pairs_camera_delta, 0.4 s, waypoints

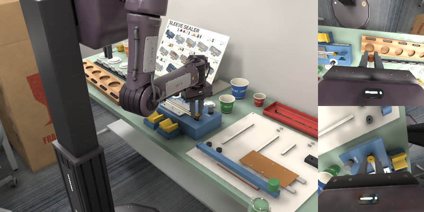R 148 28 1274, 6 85 52, -93 24 -29, 21. L -225 -225 1445, 6 85 52, -64 -37 68, 17. Base. Camera 779, -6 -85 -52

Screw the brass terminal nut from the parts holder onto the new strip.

R: position x=+2 y=+1 z=-1 rotation rx=+1.2 ry=+20.8 rz=+12.5 grip=-21 | L: position x=+0 y=+0 z=+0 grip=-17 | base forward=+0 left=+0 turn_left=+0.0
